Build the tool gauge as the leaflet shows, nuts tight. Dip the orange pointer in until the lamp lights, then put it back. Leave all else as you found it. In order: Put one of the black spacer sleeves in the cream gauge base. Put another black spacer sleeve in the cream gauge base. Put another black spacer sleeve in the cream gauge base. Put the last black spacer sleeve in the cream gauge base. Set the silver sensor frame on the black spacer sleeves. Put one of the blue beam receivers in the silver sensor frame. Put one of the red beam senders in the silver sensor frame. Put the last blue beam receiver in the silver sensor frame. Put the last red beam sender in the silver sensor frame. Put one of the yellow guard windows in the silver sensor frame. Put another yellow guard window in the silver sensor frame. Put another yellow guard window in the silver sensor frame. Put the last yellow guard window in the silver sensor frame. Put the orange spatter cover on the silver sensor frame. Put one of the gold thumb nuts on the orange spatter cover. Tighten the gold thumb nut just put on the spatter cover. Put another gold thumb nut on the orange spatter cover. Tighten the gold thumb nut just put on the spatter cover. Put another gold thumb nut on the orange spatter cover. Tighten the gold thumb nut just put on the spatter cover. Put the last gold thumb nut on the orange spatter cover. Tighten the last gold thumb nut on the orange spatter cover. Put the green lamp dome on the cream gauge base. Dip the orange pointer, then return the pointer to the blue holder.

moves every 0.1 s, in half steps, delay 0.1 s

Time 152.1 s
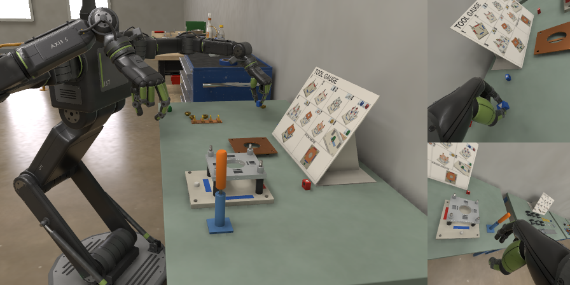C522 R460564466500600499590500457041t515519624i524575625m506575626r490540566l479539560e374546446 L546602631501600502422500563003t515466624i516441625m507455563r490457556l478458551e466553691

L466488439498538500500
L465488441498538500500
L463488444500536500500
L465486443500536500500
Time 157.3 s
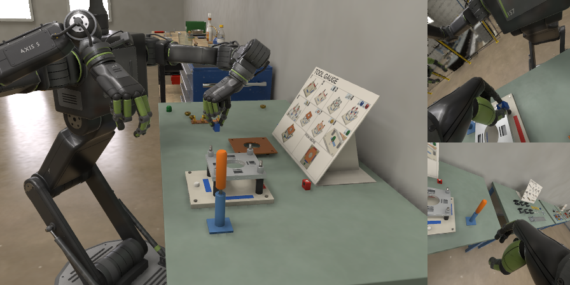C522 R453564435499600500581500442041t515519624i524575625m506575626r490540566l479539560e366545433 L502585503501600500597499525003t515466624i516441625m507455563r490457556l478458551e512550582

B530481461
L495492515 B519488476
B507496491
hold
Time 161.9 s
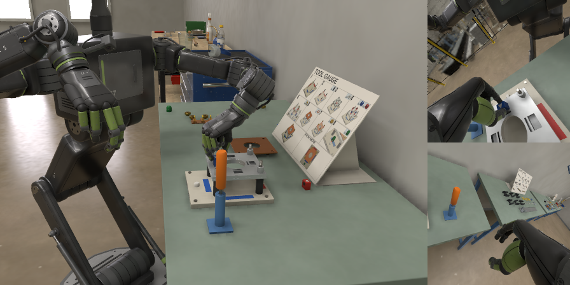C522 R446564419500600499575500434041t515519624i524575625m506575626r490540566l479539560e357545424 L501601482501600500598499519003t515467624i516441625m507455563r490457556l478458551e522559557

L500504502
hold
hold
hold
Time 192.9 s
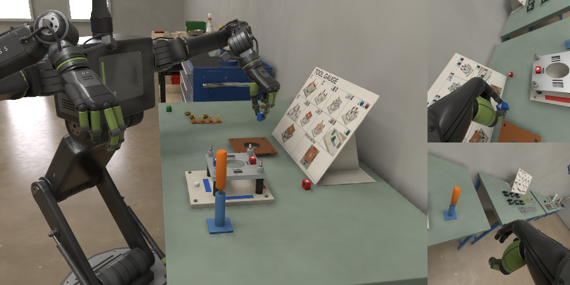C522 R446564419499600499575500434041t515519624i524575625m506575626r490540566l479539560e358546424 L536583526500600502424499565004t515468624i516443626m507455563r490458556l478458551e521533616

L466514401498536498500
L465514399498536500500
L466516401498536500500
L464516403498538500500e507504407
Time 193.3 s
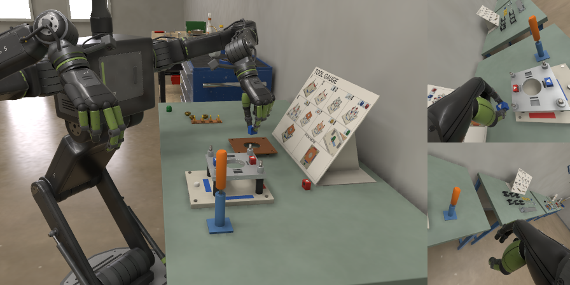C522 R446564419500600499575500434041t515519624i524575625m506575626r490540566l479539560e358547424 L526587501500600502448499585004t515468624i516443626m507455563r490458556l478458551e526532597

L464514405498536500500e502504410
L468516412498534498500e499514415
L472520426498528498500e495518428
L482522446498522500500
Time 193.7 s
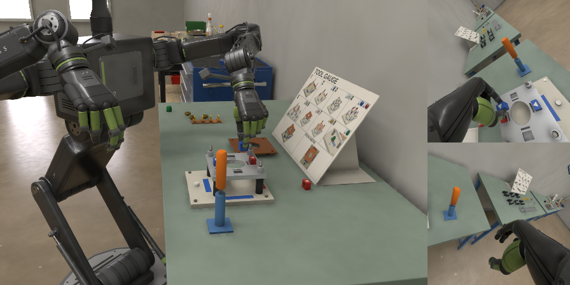C522 R446564419500600499575500434041t515519624i524575625m506575626r490540566l479539560e358546424 L518591480500600502473499596004t515468624i516443626m507455563r490458556l478458551e526533578

L490524469498514500500
L496520489498506500500
hold
hold
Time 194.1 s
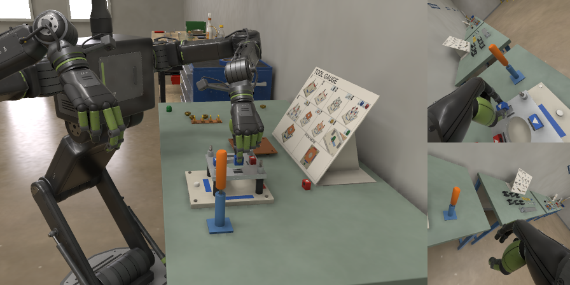C522 R446564419500600499575500434041t515519624i524575625m506575626r490540566l479539560e358547424 L515596471500600501485499599004t515468624i516443626m507455563r490458556l478458551e526537570

hold
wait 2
L500498502
L501498504
hold
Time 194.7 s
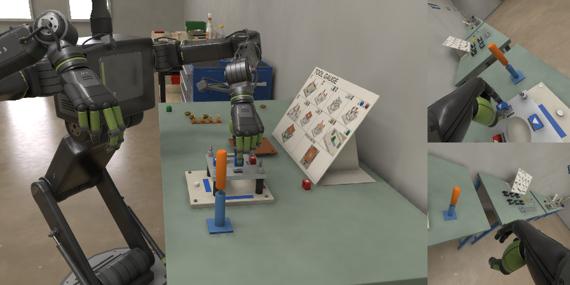C522 R446564419500600499575500434041t515519624i524575625m506575626r490540566l479539560e358547424 L515596471500600501485499599004t515468624i516443626m507455563r490458556l478458551e526537570

Lt502488497r500499500
hold
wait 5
L498500502
L498504502
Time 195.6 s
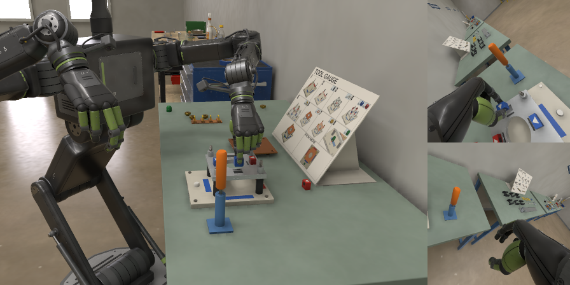C522 R446564419500600499575500434041t515519624i524575625m506575626r490540566l479539560e358547424 L515596471500600501485499599004t515468624i516443626m507455563r490457556l478458551e526537570

L500508502
L500512502
L500514502
L499508504
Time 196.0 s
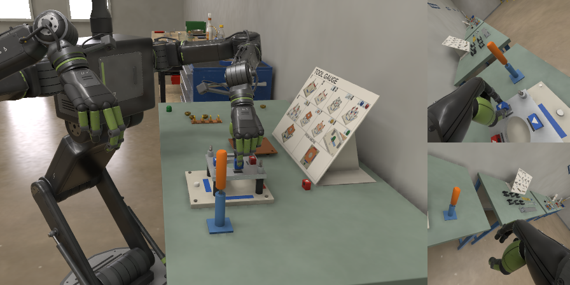C522 R446564419500600499575500434041t515519624i524575625m506575626r490540566l479539560e358547424 L515598471500600501485499599004t515468624i516443626m507455563r490457556l478458551e526539569

hold
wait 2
L500498502
hold
hold
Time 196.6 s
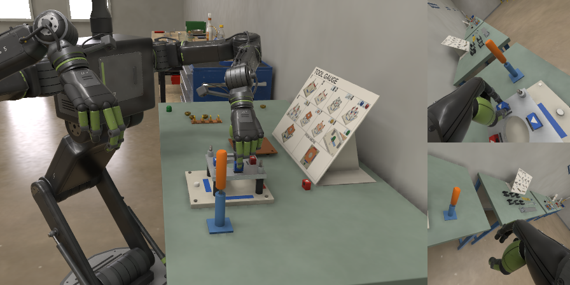C522 R446564419500600499575500434041t515519624i524575625m506575626r490540566l479539560e358547424 L515600471500600501485499599004t515468624i516443626m507455563r490457556l478458551e526539569

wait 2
L498498502
L498500502500498500500
L500504502
L500506502
L500506502
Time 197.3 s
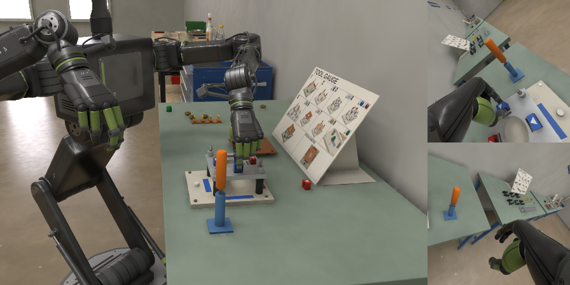C522 R446564419500600499575500434041t515519624i524575625m506575626r490540566l479539560e358547424 L515600471500600501484499599004t515468624i516443626m507455563r490457556l478458551e526540569

L499508504
L499508504
L500504502
L500500502
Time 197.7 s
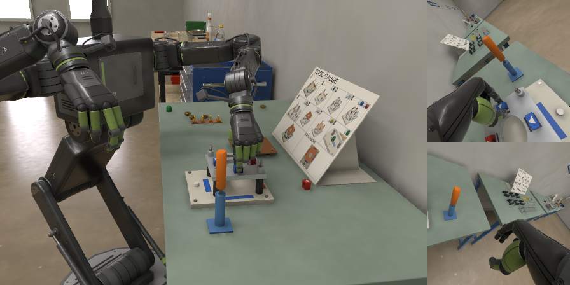C522 R446564419500600499575500434041t515519624i524575625m506575626r490540566l479539560e358547424 L515603471500600501484499599004t515468624i516443626m507455563r490457556l478458551e526541569

hold
hold
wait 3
Lt501494498i501506498
Lt499500500i500501500
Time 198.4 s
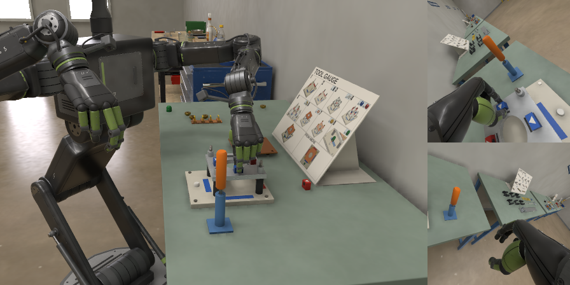C522 R446564419500600499575500434041t515519624i524575625m506575626r490540566l479539560e358547424 L515603471500600501484499599004t515468624i516443626m507455563r490457556l478458551e526541569

Lt500502500i500498500
Lt500504500i499496500
Lt500510500i499487499m500500502r500501502l500501501
Lt500510500i499487499m500502506r500502504l501503503
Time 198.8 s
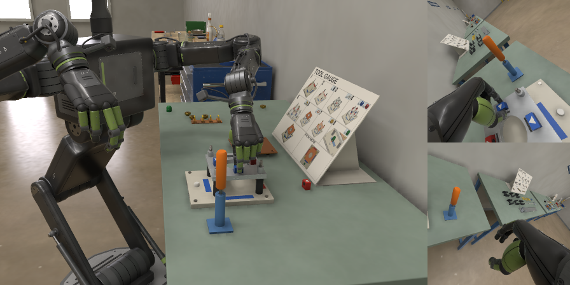C522 R446564419500600499575500434041t515519624i524575625m506575626r490540566l479539560e358547424 L515603471500600501484499599009t515471625i515440626m507455563r490457556l478458551e526541569

Lt500504500i500491500m500501504r500501503l501502505
Lm499501507r500501506
Lm499500506r500501505l500500502
Li500501500r500501505l500499503
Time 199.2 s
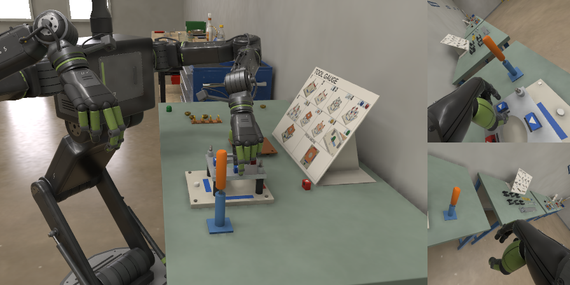C522 R446564419500600499575500434041t515519624i524575625m506575626r490540566l479539560e358547424 L515603471500600501484499599020t515478625i515429626m507456568r490459560l479461555e526541569

L498488502r500500502l500500503
L498468502m500500502r500500502
L505446505
L518428511l500500501e496462513
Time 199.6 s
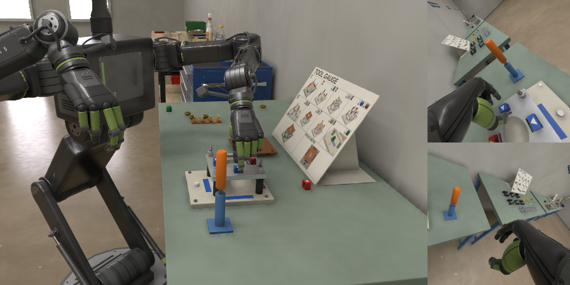C522 R446564419500600499575500434041t515519624i524575625m506575626r490540566l479539560e358547424 L515598471500600501484499599019t515477625i515429626m506457574r490460566l478461558e526540569

L544438516500498500500e499472518
L574468525500496500500
L593500532500496500500
L599520531500496500500
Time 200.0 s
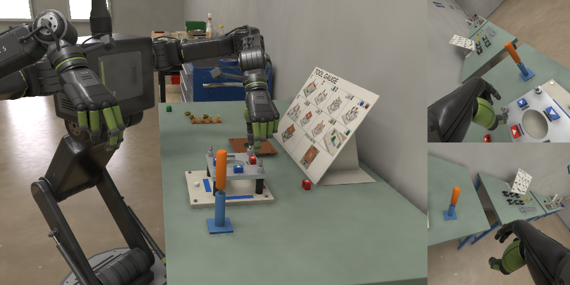C522 R446564419500600499575500434041t515519624i524575625m506575626r490540566l479539560e358546424 L527588475500600501482499598019t515477625i515429626m506457574r490460566l478461559e526535574

L597528529500496500500
L593528530500496498500
L591530528500496498500
L587538529e501526496
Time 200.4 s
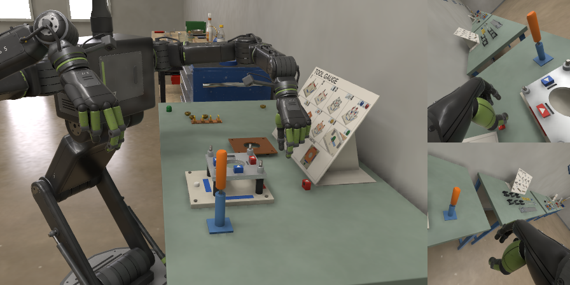C522 R446564419500600499575500434041t515519624i524575625m506575626r490540566l479539560e358546424 L549595480501600501479499598019t515477625i515429626m506457574r490460566l478461559e528542577

L576542527498496500500
L561540521
L539538515500498498500
L516532509
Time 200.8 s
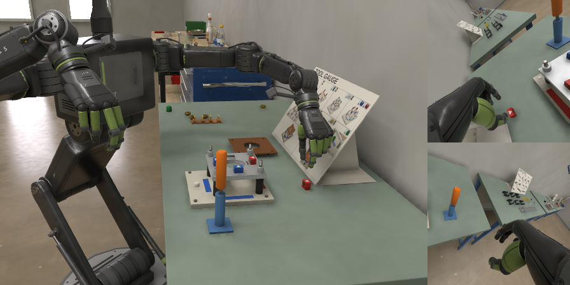C522 R446564419500600499575500434041t515519624i524575625m506575626r490540566l479539560e358547424 L565604485500600500477500597019t515477625i515429626m506457574r490460566l478461559e528549576

L501520504
L498508502
hold
hold
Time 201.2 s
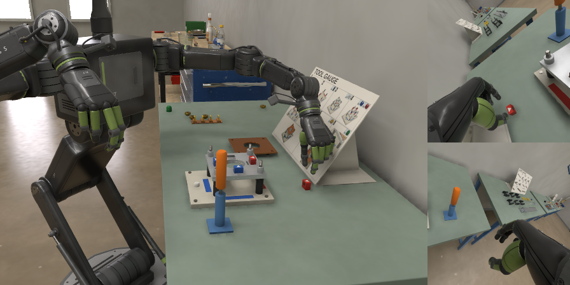C522 R446564419500600499575500434041t515519624i524575625m506575626r490540566l479539560e358547424 L566608485501600501477500597019t515477625i515429626m506457574r490460566l478461559e528552576

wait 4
L497512505t500505500i500496500
L495528505
L497540505
L498542502
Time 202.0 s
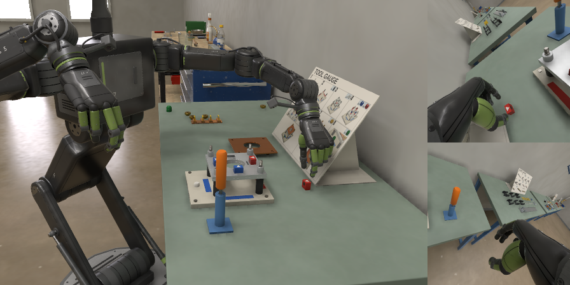C522 R446564419500600499575500434041t515519624i524575625m506575626r490540566l479539560e358547424 L565611486501600501477500597024t515480625i515426626m506457574r490460566l478461559e528553576

L498532502500498500500
L501522504
hold
hold
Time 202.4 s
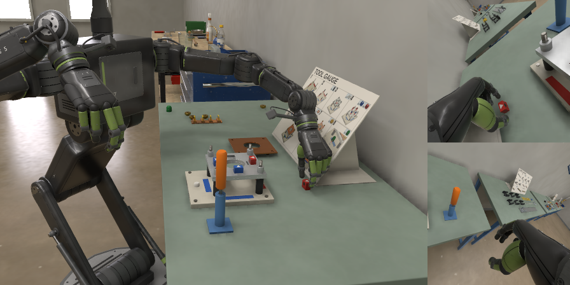C522 R446564419500600499575500434041t515519624i524575625m506575626r490540566l479539560e358547424 L565619486501600501476499597026t515482625i515425626m506457574r490460566l478461559e528557576

L498498502
L498498502
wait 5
Lt500493500i500506500
hold
Li500506500
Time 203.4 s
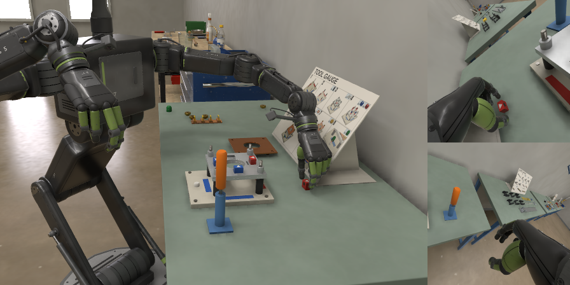C522 R446564419500600499575500434041t515519624i524575625m506575626r490540566l479539560e358547424 L565619486501600501476499597024t515481625i515426626m506457574r490460566l478461559e528557576

Lt500495500i500507500
Lt500495500i500506500
Li500507500
Lt500495500i500507500
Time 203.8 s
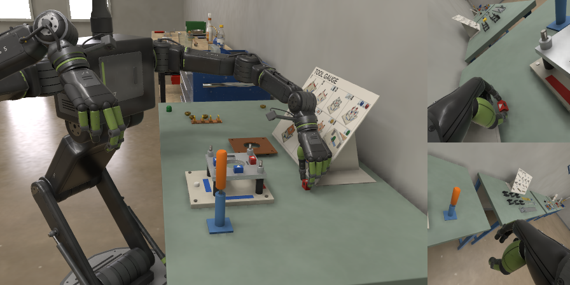C522 R446564419500600499575500434041t515519624i524575625m506575626r490540566l479539560e358547424 L565619486501600501476499597012t515473625i516434626m506457574r490460566l478461559e528557576

Lt500499499i500503499
Lt500494498i501507497m500500499r500500499
Lt501489497i502510496m500500497r500500497l501500497
Lt501487497i502511497
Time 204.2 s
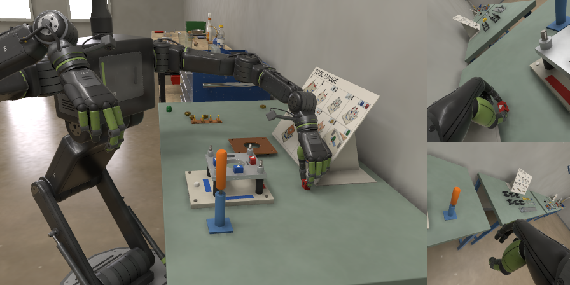C522 R446564419500600499575500434041t515519624i524575625m506575626r490540566l479539560e358547424 L565619486501600501476499597010t515472625i515437626m506457575r490460566l478461559e528557576

Lm500500497r500500497
Li501511497m500500497r500500497l501499498
Lm500500497l501499498
Lm500500497r500500497l500500498
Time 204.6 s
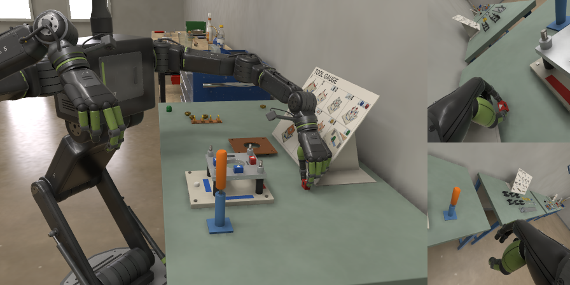C522 R446564419500600499575500434041t515519624i524575625m506575626r490540566l479539560e358547424 L565619486501600501476499597009t515471624i516438626m506456571r490460562l479460556e528557576

Lm500500497r500500497l500500498
hold
L498490502500498500500m500500497r500499497l500499498
L496474501500492500500
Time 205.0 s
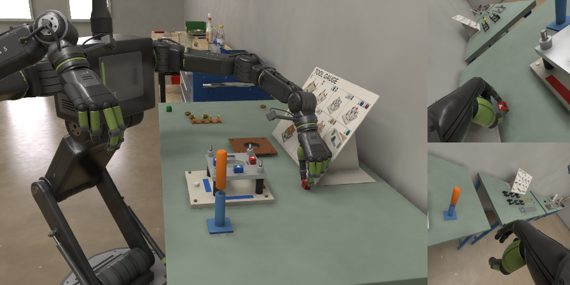C522 R446564419500600499575500434041t515519624i524575625m506575626r490540566l479539560e358547424 L565619486501600501476499597009t515471624i515438626m506456567r490460559l479460553e528557576

L487460498500482500500m500500497l500499498e503464506
L477454494500472500500e503452506
L469454487500466500500m500499498r499499499l500499499e500450498
L465456484498464500500e497450494
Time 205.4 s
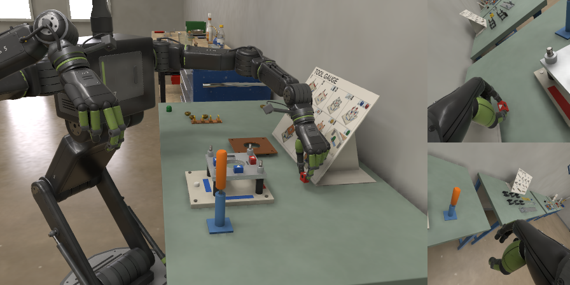C522 R446563419500600499575500434041t515519624i524575625m506575626r490540566l479539560e358546424 L563612485501600501463499593009t515471624i515438626m506456564r491459557l478459551e528550577

L460458483498462500500e496456487
L458458483500460502500r500498499
L458460481500460502500
L458460481500462500500
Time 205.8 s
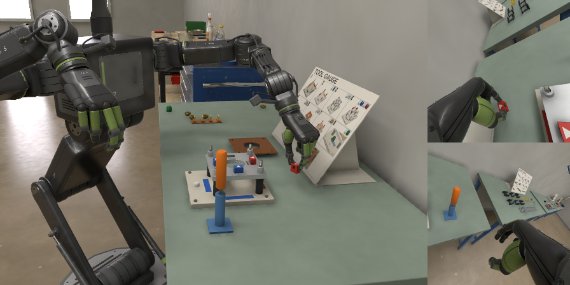C522 R446564419500600499575500434041t515519624i524575625m506575626r490540566l479539560e358546424 L554603481500600501439500579009t515471624i515438626m506455563r490458556l478458551e527540575

L456462484500462500500
L456466484500460500500
L456466484500460500500e481470451
L454464482500462502500e477468449
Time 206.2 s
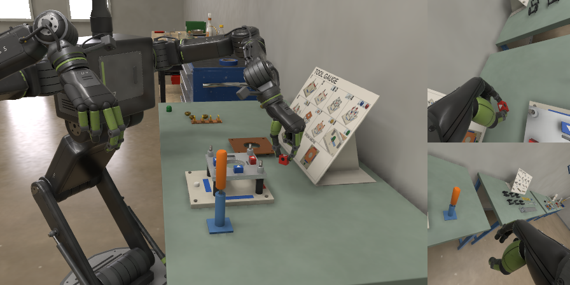C522 R446564419500600499575500434041t515519624i524575625m506575626r490540566l479539560e358546424 L546596477500600501421500561009t515471624i515438626m506455563r490457556l478458551e525534568

L456464482500462502500e474472446
L458466481500462500500
L460470483500466500500
L463476484502470500500
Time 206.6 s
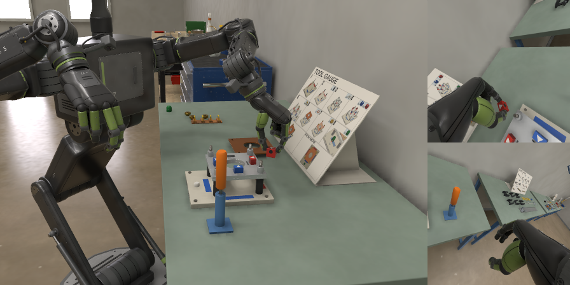C522 R446564419500600499575500434041t515519624i524575625m506575626r490540566l479539560e358546424 L535588472500600500405500531009t515471624i515438626m506455563r490457556l478458551e519527557

L470484489502476500500
L479492494500484500500
L487498498500490500500
hold
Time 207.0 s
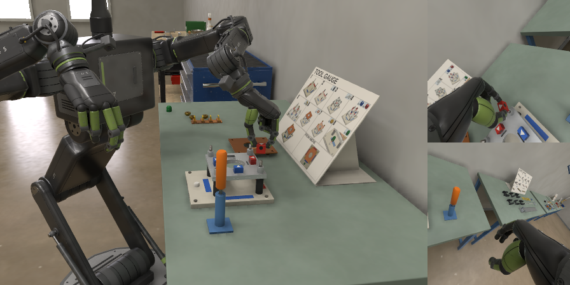C522 R446564419500600499575500434041t515519624i524575625m506575626r490540566l479539560e358546424 L529585469500600501401500515009t515471624i515438626m506455563r490457556l478458551e514526549

hold
hold
hold
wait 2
L501496504498500500500
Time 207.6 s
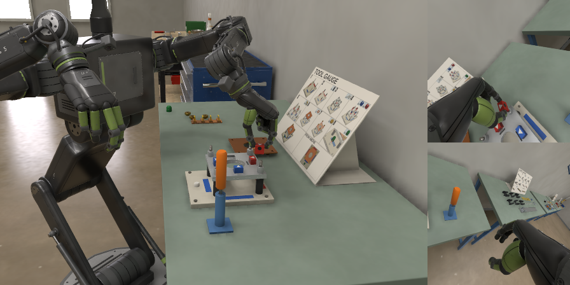C522 R446564419500600499575500434041t515519624i524575625m506575626r490540566l479539560e358546424 L528585468500600501401500512009t515471624i515438626m506455563r490457556l478458551e514526548

hold
L498498502
hold
L498498502
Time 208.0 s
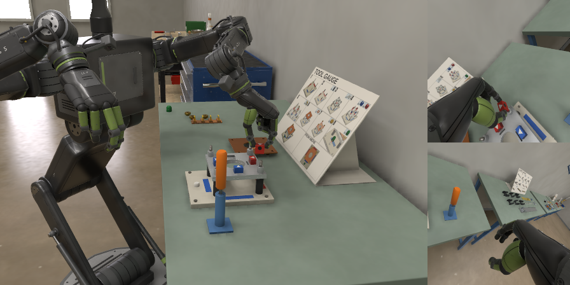C522 R446564419500600499575500434041t515519624i524575625m506575626r490540566l479539560e358546424 L528585468500600500401500512009t515471624i515438626m506455563r490457556l478458551e514526548

hold
B497497505
B488490518
B477480535
B467471549
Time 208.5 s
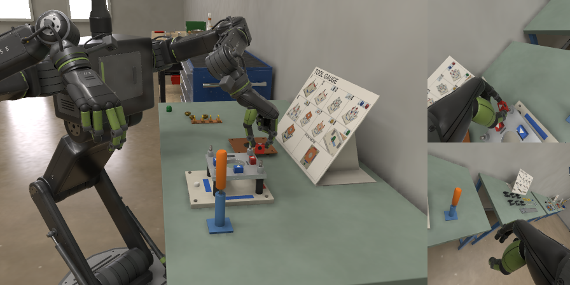C522 R447564420499600499577500436041t515519624i524575625m506575626r490540566l479539560e358546423 L529586471499600501400499509009t515471624i515438626m506455563r490457556l478458551e511526550

B461465557
B460465559
B465469554
B474476541
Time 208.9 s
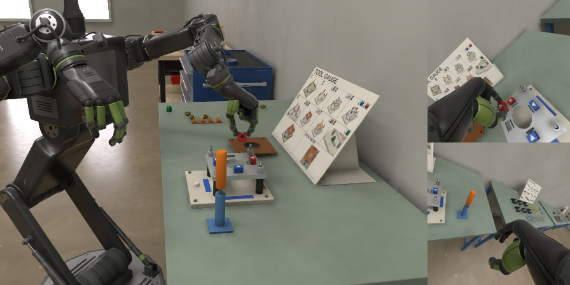C522 R444563426500600499586499449041t515519624i524575625m506575626r490540566l479539560e358546414 L516584489500600500400500493009t515471624i515438626m506455563r490457556l478458551e489525565

B485486524
hold
hold
hold
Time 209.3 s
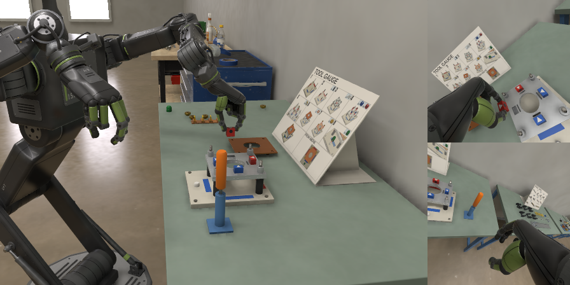C522 R444564427500600500590500457041t515519624i524575625m506575626r490540566l479539560e361546409 L511585497500600500401500485009t515471624i515438626m506455563r490457556l478458551e477526571

hold
hold
hold
hold
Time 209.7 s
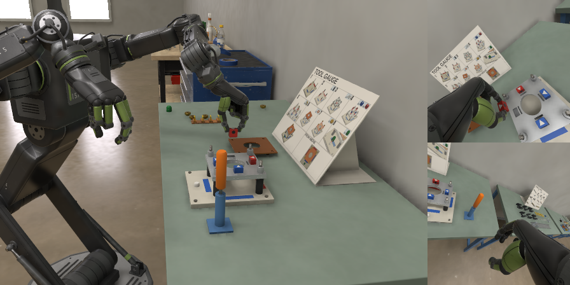C522 R446564428500600499590500456041t515519624i524575625m506575626r490540566l479539560e360546409 L512585497499600500401499485009t515471624i515438626m506455563r490457556l478458551e477526570

hold
hold
hold
L498520502
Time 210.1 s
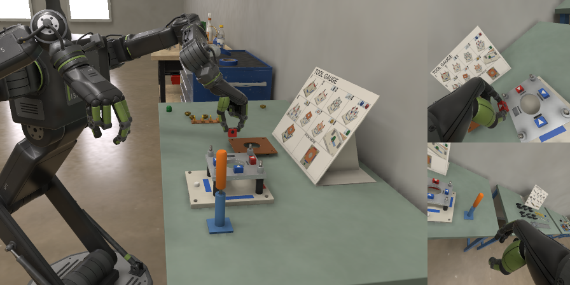C522 R446564428500600499590500456041t515519624i524575625m506575626r490540566l479539560e360546409 L512585497499600500401499485009t515471624i515438626m506455563r490457556l478458551e477526570

L498542502
L500548502
L502538500
L500520500
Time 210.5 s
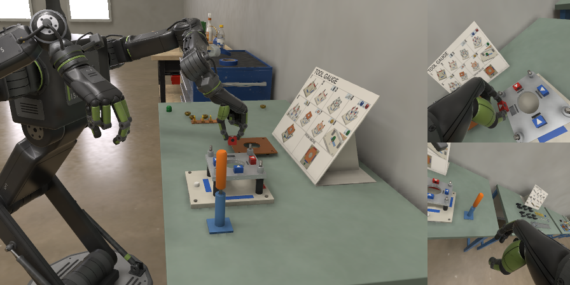C522 R445564428500600499590500456041t515519624i524575625m506575626r490540566l479539560e360546409 L512593497499600501401500485009t515471624i515438626m506455563r490457556l478458551e478530570

hold
hold
hold
L499498504
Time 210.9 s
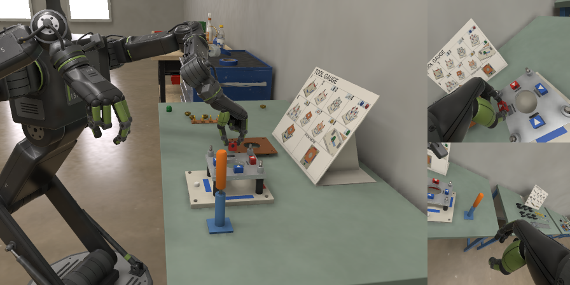C522 R446564428500600499590500456041t515519624i524575625m506575626r490540566l479539560e360546409 L512595496500600500401500485009t515471624i515438626m506455563r490457556l478458551e478531569

hold
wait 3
L496500501500498500500
L494502501
L496504501
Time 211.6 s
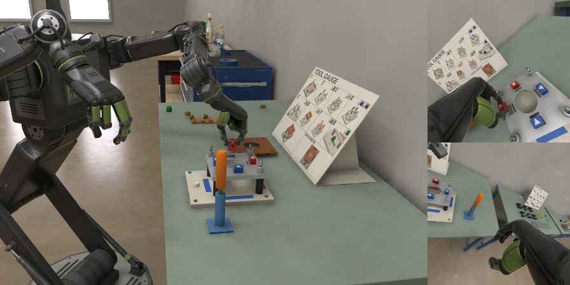C522 R446564428500600499590500456041t515519624i524575625m506575626r490540566l479539560e360546409 L512596496499600500401500484009t515471624i515438626m506455563r490457556l478458551e478532569

L498508502
L498512502
L498514502
L498508502
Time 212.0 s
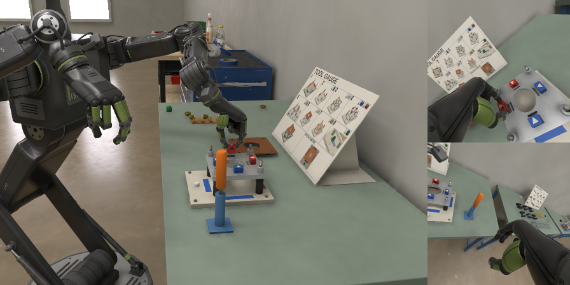C522 R446564428500600499590500456041t515519624i524575625m506575626r490540566l479539560e360546409 L512598496499600501401499484009t515471624i515438626m506455563r490457556l478458551e479533568

hold
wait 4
L498498502
L498500500
L498502500
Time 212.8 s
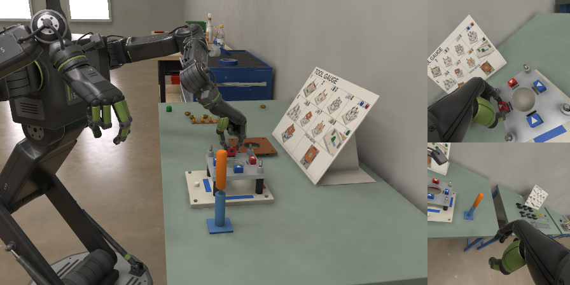C522 R446564428500600499590500456041t515519624i524575625m506575626r490540566l479539560e360546409 L512599496499600500401500484009t515471624i515438626m506455563r490457556l478458551e479534568

L498504502
L498506502
L498506502
L498506502
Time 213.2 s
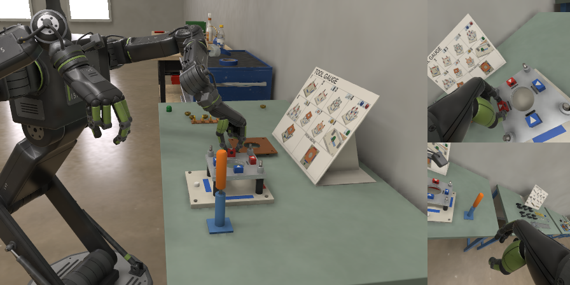C522 R446564428500600499590500456041t515519624i524575625m506575626r490540566l479539560e360546409 L512601496499600500401500484009t515471624i515438626m506455563r490457556l478458551e479534568

L498506502e497496496
L498504502e497496496
hold
hold
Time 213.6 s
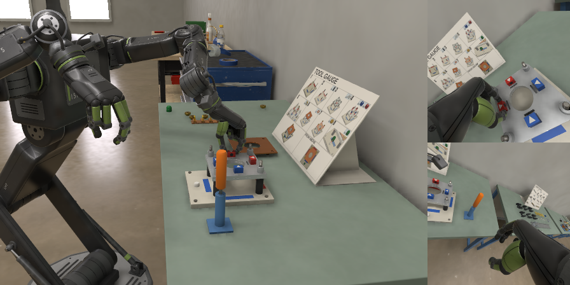C522 R445564428500600499590500456041t515519624i524575625m506575626r490540566l479539560e360547409 L512602496499600500401500484009t515471624i515438626m506455563r490457556l478458551e479534567

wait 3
Lt500494499i501506499
Lt500499500i500501500
Lt500502500i500498500
Lt500504500i500496500
Lt500510499i500488499m500500502r500501502l500501501
Lt500510500m500500504r500504504l501503503
Lt500506500i500493500m500500506r500501505l500501504
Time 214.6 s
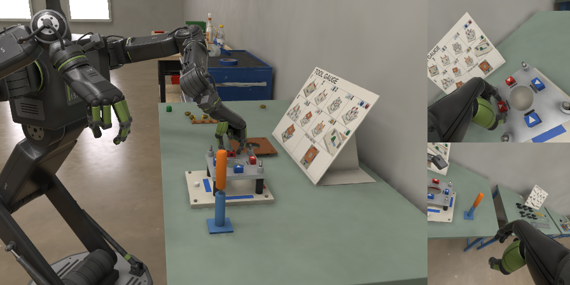C522 R446564428500600499590500456041t515519624i524575625m506575626r490540566l479539560e360547409 L512602496499600500401499484020t515478624i515430626m506455564r490457557l478459551e479534567

Lt500501500m500500506r500501503l500501503
L498486502m500500506r500500506l500499504
L501466504m500501505l501501504
L494458523500508500500r500501505l501501504
